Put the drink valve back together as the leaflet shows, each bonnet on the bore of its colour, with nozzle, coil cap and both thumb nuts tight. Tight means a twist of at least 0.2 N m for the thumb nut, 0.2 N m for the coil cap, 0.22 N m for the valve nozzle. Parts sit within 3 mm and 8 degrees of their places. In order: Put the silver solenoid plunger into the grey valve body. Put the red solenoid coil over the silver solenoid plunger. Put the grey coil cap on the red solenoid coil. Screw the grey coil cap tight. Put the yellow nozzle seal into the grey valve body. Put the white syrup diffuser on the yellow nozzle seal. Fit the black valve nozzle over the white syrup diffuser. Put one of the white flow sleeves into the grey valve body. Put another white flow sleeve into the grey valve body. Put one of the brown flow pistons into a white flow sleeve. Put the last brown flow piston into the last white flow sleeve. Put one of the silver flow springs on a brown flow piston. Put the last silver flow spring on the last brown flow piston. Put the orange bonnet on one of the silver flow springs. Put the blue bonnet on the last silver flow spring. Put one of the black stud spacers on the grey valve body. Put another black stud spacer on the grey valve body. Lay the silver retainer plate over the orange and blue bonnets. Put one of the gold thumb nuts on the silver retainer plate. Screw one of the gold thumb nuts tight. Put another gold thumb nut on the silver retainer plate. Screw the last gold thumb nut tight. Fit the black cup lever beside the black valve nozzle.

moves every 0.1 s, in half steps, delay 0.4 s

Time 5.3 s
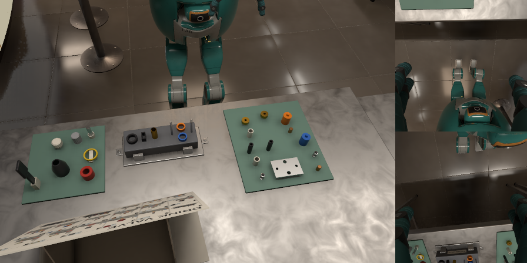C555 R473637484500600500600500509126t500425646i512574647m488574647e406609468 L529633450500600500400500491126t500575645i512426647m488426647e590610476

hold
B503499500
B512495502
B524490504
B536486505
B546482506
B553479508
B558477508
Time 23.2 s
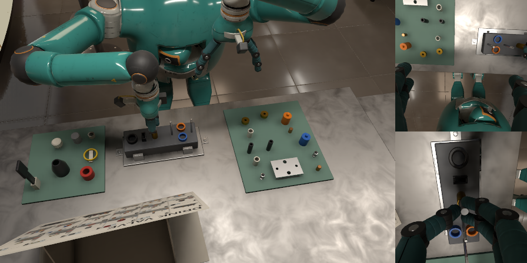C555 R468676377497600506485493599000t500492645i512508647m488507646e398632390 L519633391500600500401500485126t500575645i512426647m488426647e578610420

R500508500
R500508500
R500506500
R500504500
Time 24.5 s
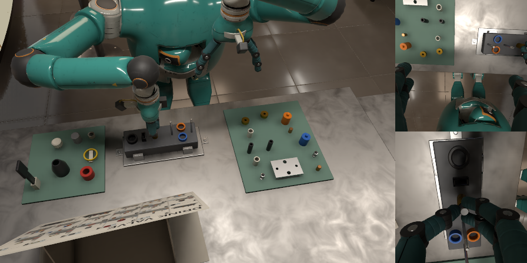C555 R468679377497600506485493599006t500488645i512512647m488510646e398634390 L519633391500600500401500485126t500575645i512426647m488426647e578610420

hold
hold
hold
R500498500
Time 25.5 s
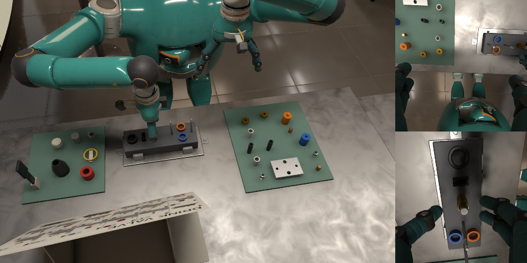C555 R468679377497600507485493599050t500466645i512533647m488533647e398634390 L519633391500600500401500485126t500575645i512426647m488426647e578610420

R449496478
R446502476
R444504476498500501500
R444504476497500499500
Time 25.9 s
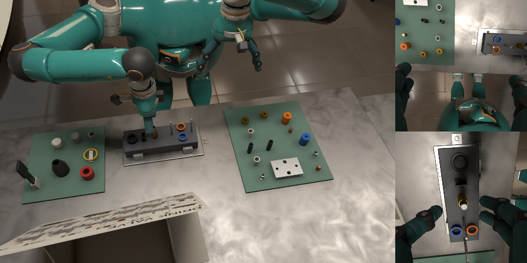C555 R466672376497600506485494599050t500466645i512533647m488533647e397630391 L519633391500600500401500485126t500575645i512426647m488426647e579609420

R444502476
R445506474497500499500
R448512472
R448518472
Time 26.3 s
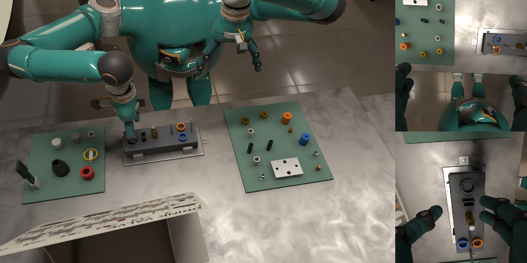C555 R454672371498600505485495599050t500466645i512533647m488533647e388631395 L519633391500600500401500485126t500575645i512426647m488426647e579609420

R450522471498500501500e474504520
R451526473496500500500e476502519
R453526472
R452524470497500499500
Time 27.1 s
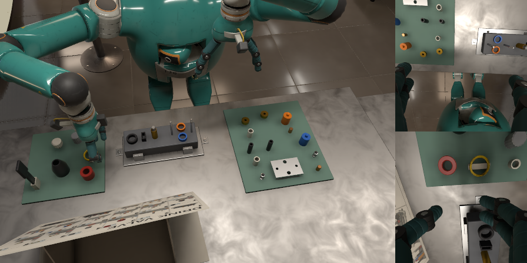C555 R430679358499600501485498599050t500466645i512533647m488533647e374634405 L519633391500600500401500485126t500575645i512426647m488426647e579609420

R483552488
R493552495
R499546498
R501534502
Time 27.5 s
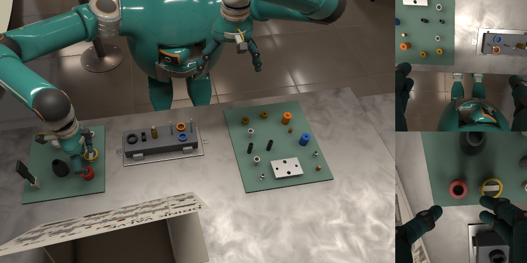C555 R421687352500600501485499599050t500466645i512533647m488533647e371637407 L519633391500600500401500485126t500575645i512426647m488426647e579609420

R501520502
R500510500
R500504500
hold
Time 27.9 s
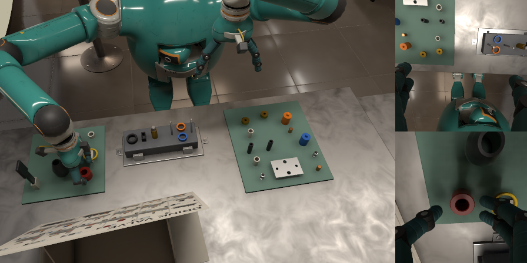C555 R419697351500600500485499599050t500466645i512533647m488533647e370641407 L519633391500600500401500485126t500575645i512426647m488426647e579609420

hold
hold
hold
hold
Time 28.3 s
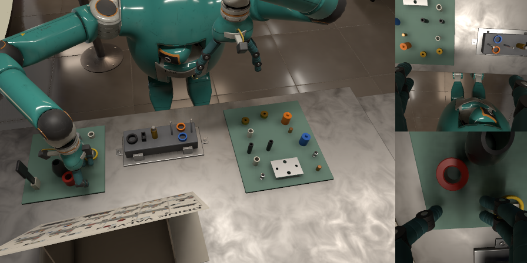C555 R419699351500600500485500599050t500466645i512533647m488533647e370642407 L519633391500600500401500485126t500575645i512426647m488426647e579609420

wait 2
R500496500
R500492500
R500484500
R500476500e499484503
R497468499
R494464496500504500500
R488474495500516500500
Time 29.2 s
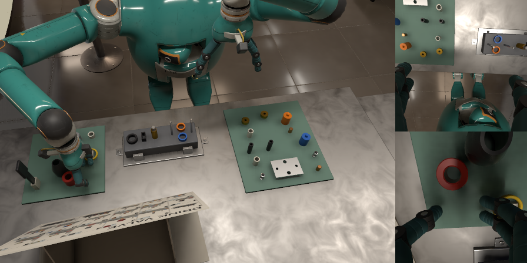C555 R419698351500600500485500599050t500466645i512533647m488533647e370641407 L519633391500600500401500485126t500575645i512426647m488426647e579609420

R485486496500530500500
R485494496500536500500
R484498495500536500500
R484500495500534500500
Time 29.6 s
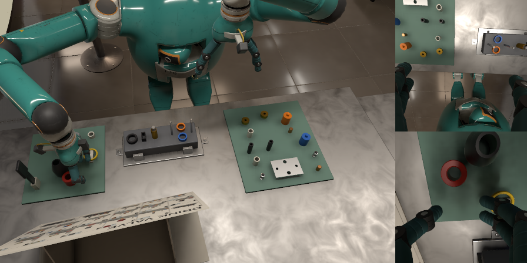C555 R418691351500600500487500599050t500466645i512533647m488533647e370638407 L519633391500600500401500485126t500575645i512426647m488426647e578609420

R484500495500534500500
R484500495498536501500
R484500495498536501500
R484498495500536500500
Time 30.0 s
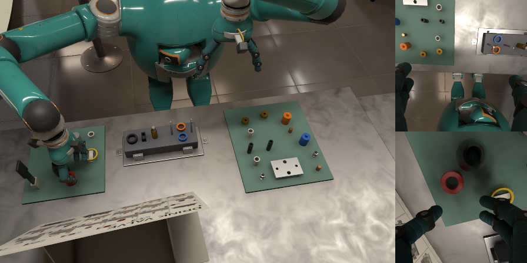C555 R415690350500600500513500599050t500466645i512533647m488533647e369638408 L519633391500600500401500485126t500575645i512426647m488426647e578609420

R484498495500536500500
R484500495500536500500
R484502495499532498500
R489508496499524498500
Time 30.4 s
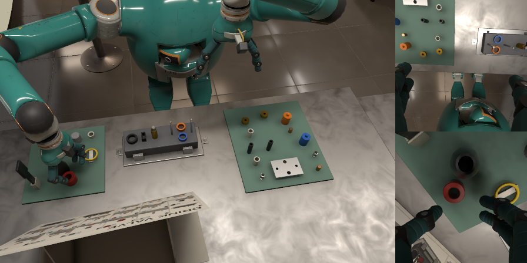C555 R412690349499600500536501593050t500466645i512533647m488533647e368637409 L519633391500600500401500485126t500575645i512426647m488426647e578609420

R493514499500514500500
R496516500e501496502
R497512499
hold
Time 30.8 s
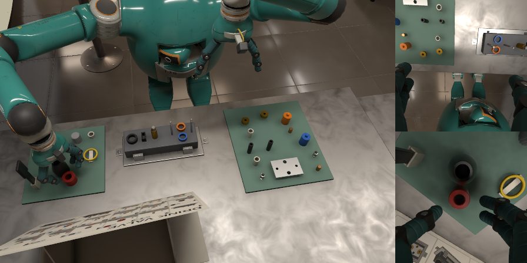C555 R408690348500600499561500579050t500466645i512533647m488533647e367638410 L519633391500600500401500485126t500575645i512426647m488426647e578609420

hold
hold
hold
R500502500
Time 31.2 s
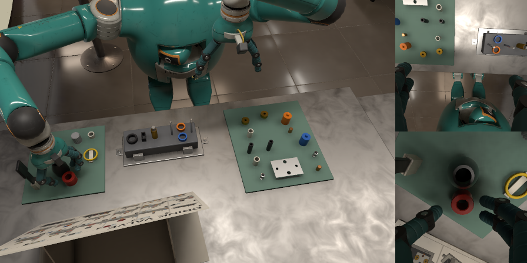C555 R407693348500600500564500577050t500466645i512533647m488533647e367637411 L519634391500600500401500485126t500575645i512426647m488426647e578610420

R500504500
R503506501
R503510501
R500512500
R500512500
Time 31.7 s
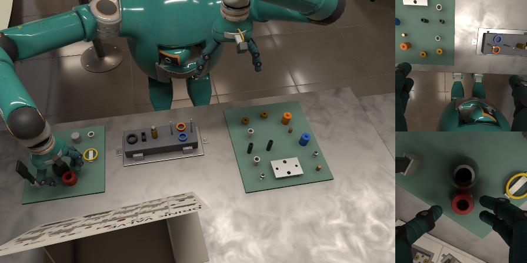C555 R407693347500600500564500577050t500466645i512533647m488533647e367637411 L519633391500600500401500485126t500575645i512426647m488426647e578610420

R500510500
R500512500
R500512500
R501512502
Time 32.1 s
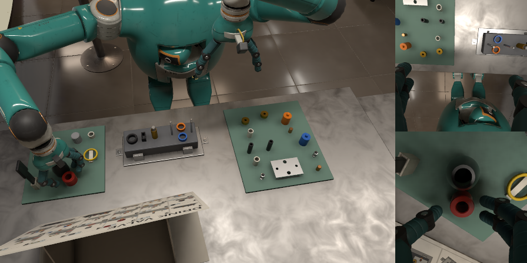C555 R407695348500600500564500577050t500466645i512533647m488533647e367638410 L519633391500600500401500485126t500575645i512426647m488426647e578610420

R501510502
R500506500
R499504498
hold
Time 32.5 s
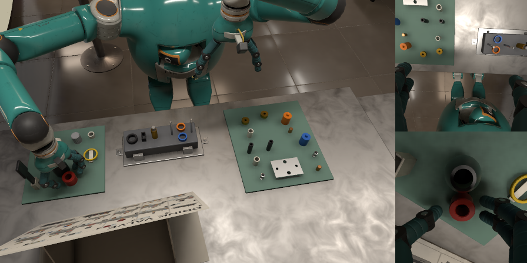C555 R408698348500600500564500577050t500466645i512533647m488533647e367639410 L519633391500600500401500485126t500575645i512426647m488426647e578610420

hold
hold
Rt500505500i500495500m500495500
hold
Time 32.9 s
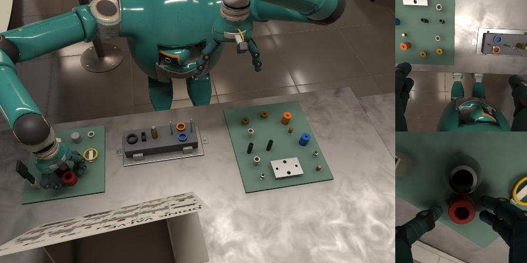C555 R408699348500600500564500577050t500466645i512533647m488533647e367639410 L519633391500600500401500485126t500575645i512426647m488426647e578610420

Rt500505500i500495500m500495500
Rt500505500i500495500m500495500
Rt500505500i500495500m500495500
Rt500505500i500495500m500495500
Rt500505500i500495500m500495500
Rt500505500i500495500m500495500
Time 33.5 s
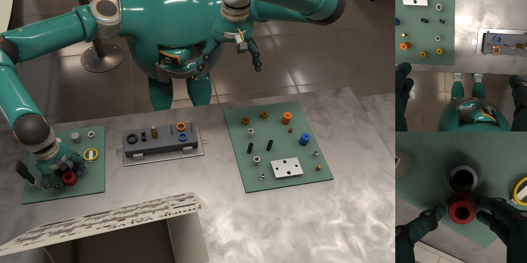C555 R408699348500600500564500577040t500471645i512528647m488528647e367639410 L519633391500600500401500485126t500575645i512426647m488426647e578610420

Rt500501500i500499500m500499500
Rt500503499i500497499m500497499
Rt500507497i500495498m500495498
Rt500509497i500494498m500494498
Ri500494498
Ri500493498m500493498
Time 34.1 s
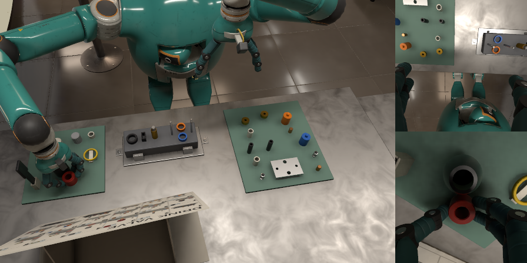C555 R408699348500600500564500577028t500477645i512522647m488522647e367639410 L519633391500600500401500485126t500575645i512426647m488426647e578610420

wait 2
R500494500
R500488500
R500476500
R503466501
R506456504
R512450507
R524454513500492500500
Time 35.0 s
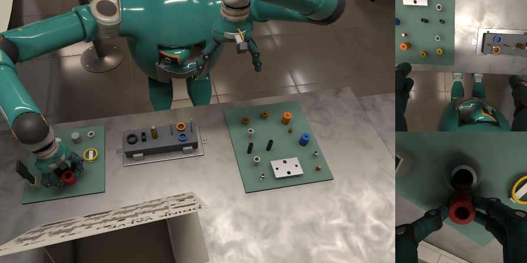C555 R408696348500600500564500577028t500477645i512522647m488522646e367639411 L519633391500600500401500485126t500575645i512426647m488426647e578610420

R538464519500482500500
R545474524501480502500
R549480527501480502500
R549482527502480499500
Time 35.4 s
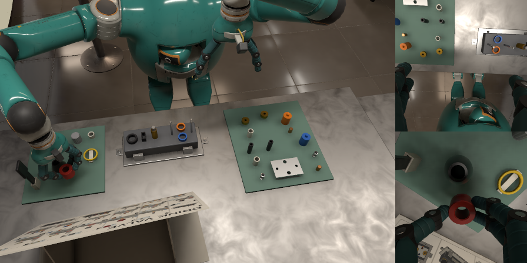C555 R411686349500600499562500578028t500477645i512521647m488522646e368636410 L519633391500600500401500485126t500575645i512426647m488426647e578610420

R551482526502478499500e514490488
R551482526500478500500e516488488
R551484526500480500500
R551484526502480499500
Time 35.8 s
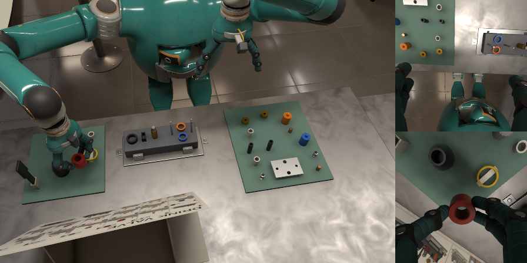C555 R421682355500600500549500587028t500477645i512521647m488522646e370635408 L519633391500600500401500485126t500575645i512426647m488426647e578610420

R550482524500480500500
R548482525500480500500
R549482527502480499500
R549482527502478499500
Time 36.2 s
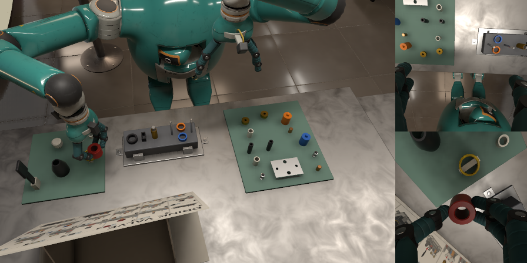C555 R432678360500600500535500594028t500477645i512521647m488522646e374633405 L519633391500600500401500485126t500575645i512426647m488426647e578610420

R549484527500478500500
R549484527500480500500
R551482526500480500500e530486483
R553486525502480499500
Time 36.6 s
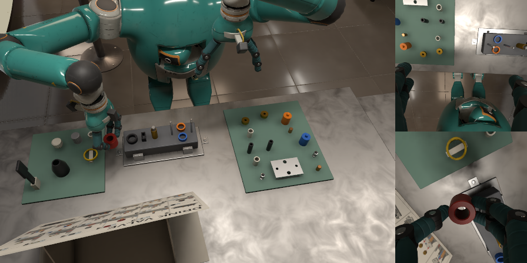C555 R443674366500600500520500598028t500477645i512521647m488522646e379632401 L519633391500600500401500485126t500575645i512426647m488426647e578610420

R552490524502480499500
R551500522500480500500
R553506521499480498500
R546508517499482498500
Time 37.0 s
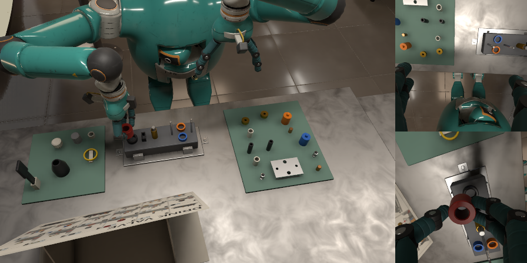C555 R452671371500600500506500600028t500477645i512521647m488522646e384631398 L519633391500600500401500485126t500575645i512426647m488426647e578610420

R535506512500486500500
R523504506500492500500
R513504505500496500500
hold
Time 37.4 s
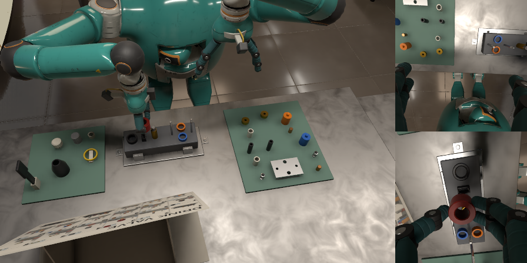C555 R465672376500600500490500599028t500477645i512521647m488522646e394631392 L519633391500600500401500485126t500575645i512426647m488426647e578610420

R503500501500498500500
hold
hold
hold
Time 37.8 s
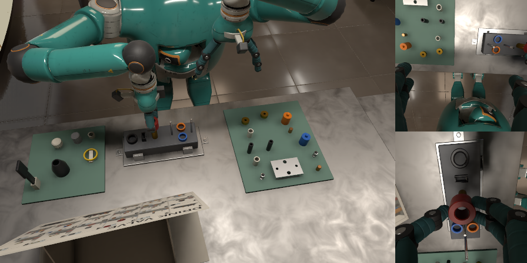C555 R468672377500600500486500599028t500477645i512521647m488522646e397631391 L519633391500600500401500485126t500575645i512426647m488426647e578610420

R498502501
R498506501
R501508502
R501508502
R501508502
R501510502
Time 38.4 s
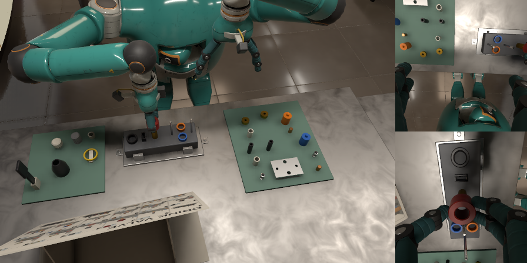C555 R468673378500600500485500599028t500477645i512521647m488522646e397632391 L519633391500600500401500485126t500575645i512426647m488426647e578610420

R501510502
R500510500
R500512500
R500512500
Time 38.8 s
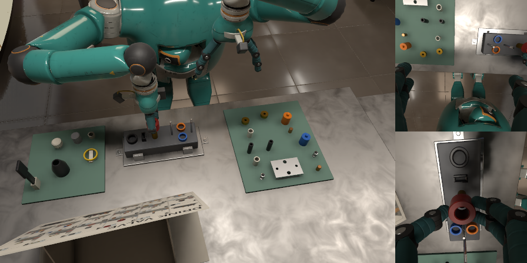C555 R468675378500600500485500599028t500477645i512521647m488522646e396633391 L519633391500600500401500485126t500575645i512426647m488426647e578610420

R498510501
R500510500
R500510500
R500510500
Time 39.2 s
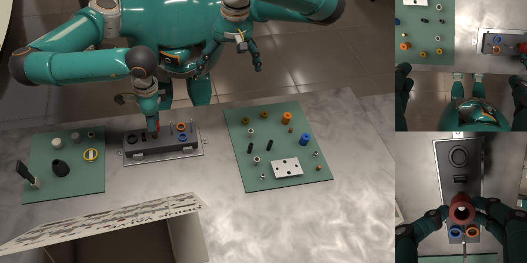C555 R468677378500600500485500599028t500477645i512521646m488522646e396634390 L519633391500600500401500485126t500575645i512426647m488426647e578610420

R500510500e496498502
R500512500
R500510500
R500512500
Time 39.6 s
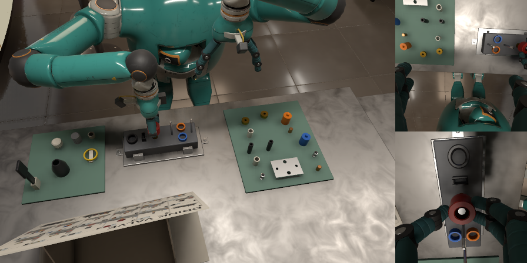C555 R468680378500600500485500599028t500477645i512521646m488522646e396635390 L519633391500600500401500485126t500575645i512426647m488426647e578610420

R500510500
R500510500
R500510500
R500510500
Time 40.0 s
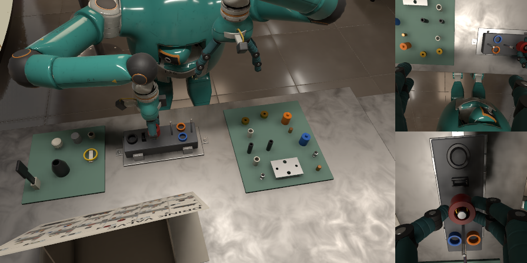C555 R468682378500600500485500599028t500477645i512521646m488522646e395636390 L519633391500600500401500485126t500575645i512426647m488426647e578610420

R500510500
R500510500
R500508500
hold
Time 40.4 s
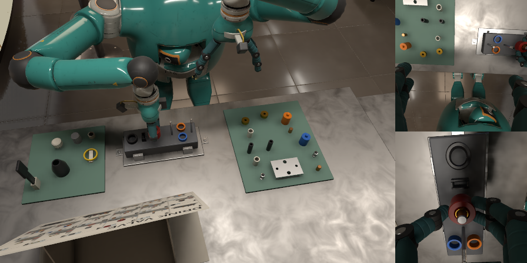C555 R468684378500600500485500599028t500477645i512521646m488522646e395637390 L519633391500600500401500485126t500575645i512426647m488426647e578610420

hold
R500504500t500504499i500497499m500497499
Rt500501500i500500501m500500501
Rt500498500i500502500m500502500
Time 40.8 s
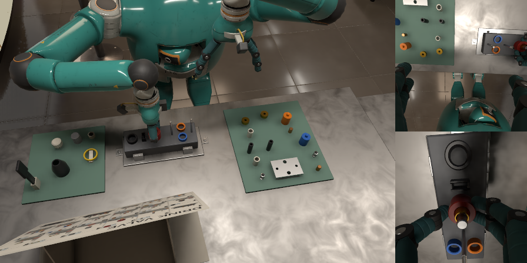C555 R468686378500600500485500599027t500477645i512521646m488522646e395637390 L519633391500600500401500485126t500575645i512426647m488426647e578610420

Rt500497500i500503500m500503500
Rt500496500i500504500m500504500
Rt500496500i500505500m500505500
hold
Rt500498500
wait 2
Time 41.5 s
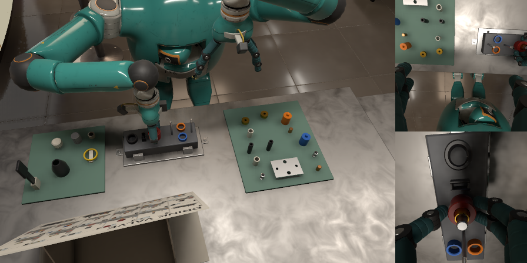C555 R468687378500600500485500599035t500473645i512525647m488525647e395638390 L519633391500600500401500485126t500575645i512426647m488426647e578610420

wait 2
R500496500
R500492500
R500482500
R500472500
R498460501
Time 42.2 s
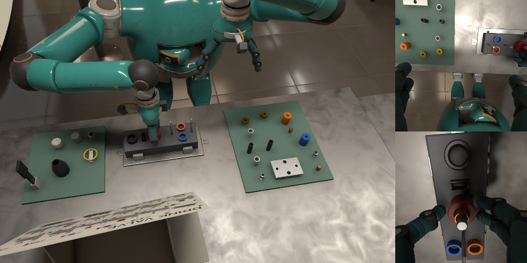C555 R468686378500600500485500599041t500471645i512528647m488528647e395638390 L519633391500600500401500485126t500575645i512426647m488426647e578610420

R494450501
R480452501
R462468503
R448484503e452490526
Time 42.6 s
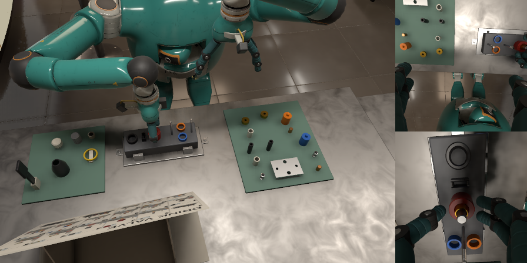C555 R468682378500600500485500599041t500471645i512528647m488529647e396635390 L519633391500600500401500485126t500575645i512426647m488426647e578610420

R441496502e446492531
R439502503
R440504505
R442502504
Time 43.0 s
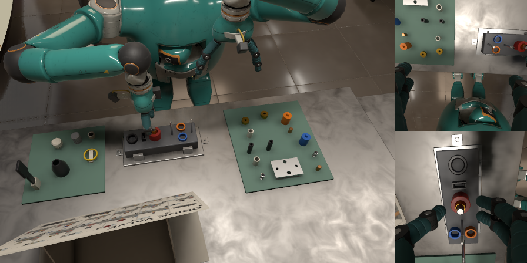C555 R464673378500600500485500599041t500471645i512528647m488529647e392632393 L519633391500600500401500485126t500575645i512426647m488426647e578610420

R441502502
R439506503
R440510505
R440512505
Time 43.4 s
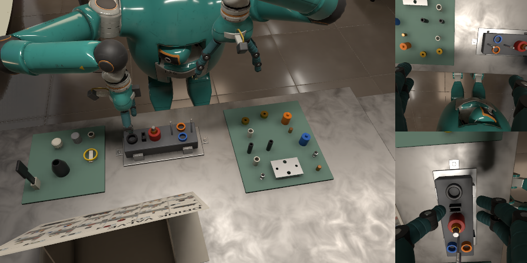C555 R449673379500600500485500599041t500471645i512528647m488529647e378631402 L519633391500600500401500485126t500575645i512426647m488426647e578610420

R440512505
R442514504
R443516506
R441516507
